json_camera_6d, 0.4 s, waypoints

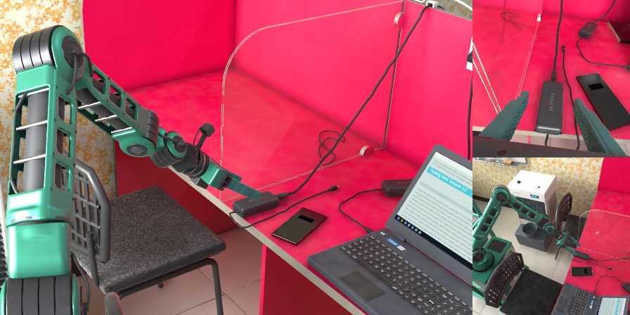R 23 75 1842, 66 34 67, 54 41 -73, 76. Camera 999, 3 -88 -47
{"arm": {"position": [0.023, 0.075, 1.842], "rotation": [0.525, -0.847, -0.084, 0.542, 0.409, -0.734], "gripper": 0.076}}

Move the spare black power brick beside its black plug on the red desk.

{"arm": {"position": [0.055, 0.108, 1.882], "rotation": [0.518, -0.852, -0.083, 0.549, 0.405, -0.731], "gripper": 0.065}}
